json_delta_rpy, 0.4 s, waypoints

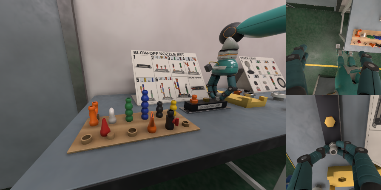R 481 -446 54, 0 0 -100, 99 -10 0, 14, tips 0 -17 145, 12 14 146, -12 13 146. L 464 246 338, 0 0 -100, 0 -100 0, 126, tips 0 75 145, 12 -74 147, -12 -74 147. Base. Head -16 15. Camera 189 -25 163, 93 -26 -26, -27 -96 0

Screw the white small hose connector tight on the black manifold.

{"right": {"position": {"x": -0.3, "y": -1.0, "z": 0.1}, "rotation": {"roll": 0.0, "pitch": 0.0, "yaw": -50.9}, "grip": 0.00, "thumb": {"thumb_x": 0.0, "thumb_y": 22.5, "thumb_z": -10.7}, "index": {"index_x": 0.0, "index_y": -18.8, "index_z": -8.8}, "middle": {"middle_x": 0.0, "middle_y": -17.8, "middle_z": -7.9}}, "left": {"position": {"x": -0.2, "y": -0.3, "z": 0.4}}, "base": {"forward": 0.0, "left": 0.2, "turn_left": 0.0}}
